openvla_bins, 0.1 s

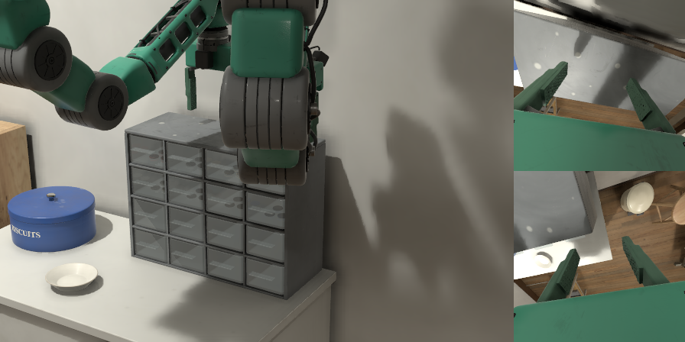R 64 -69 1593, 3 92 39, 86 18 -48, 74. L -90 -135 1814, 0 94 34, 86 17 -48, 104. Camera 614, 0 -94 -34

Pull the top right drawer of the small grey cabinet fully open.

113 139 130 130 128 127 181 128 128 128 128 128 128 255
